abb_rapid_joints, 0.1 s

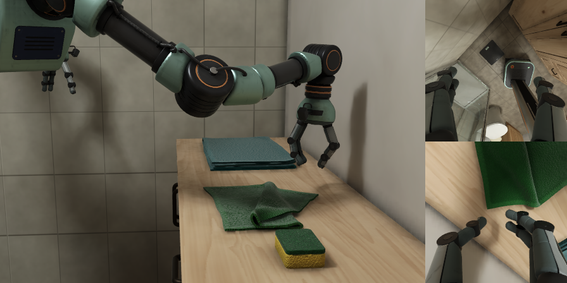R joints 28 43 71 -139 105 70, 505 -533 87, -2 5 -100, -13 99 6, 32, tips 0 -25 145, 12 24 147, -12 24 147. L joints -25 136 122 -62 45 -59, 412 361 215, 0 0 -100, 0 -100 0, 126, tips 0 75 145, 12 -74 147, -12 -74 147. Torso joints 818. Camera -521 -1102 348, 75 64 -19, 65 -76 0
T_ROB_R: MoveAbsJ [28.0,42.8,70.6,-139.3,105.1,69.6], vmax, fine, tool0;
T_ROB_R: g_MoveTo 31.9;
T_ROB_R: Set_thumb [0.0,-25.1,145.5];
T_ROB_R: Set_index [11.5,23.9,146.8];
T_ROB_R: Set_middle [-11.5,24.0,147.0];
T_ROB_L: MoveAbsJ [-25.1,136.2,122.1,-62.5,45.0,-58.7], vmax, fine, tool0;
T_ROB_L: g_MoveTo 126.1;
T_ROB_L: Set_thumb [0.0,75.2,145.4];
T_ROB_L: Set_index [11.5,-74.1,146.5];
T_ROB_L: Set_middle [-11.5,-74.1,146.5];
Set_torso [817.9];

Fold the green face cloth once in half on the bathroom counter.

T_ROB_R: MoveAbsJ [28.7,42.2,69.9,-140.0,104.2,69.8], vmax, fine, tool0;
T_ROB_R: g_MoveTo 32.0;
T_ROB_R: Set_thumb [0.0,-24.9,145.5];
T_ROB_R: Set_index [11.5,24.0,146.8];
T_ROB_R: Set_middle [-11.5,24.1,146.9];
T_ROB_L: MoveAbsJ [-25.1,136.1,122.1,-62.5,45.0,-58.6], vmax, fine, tool0;
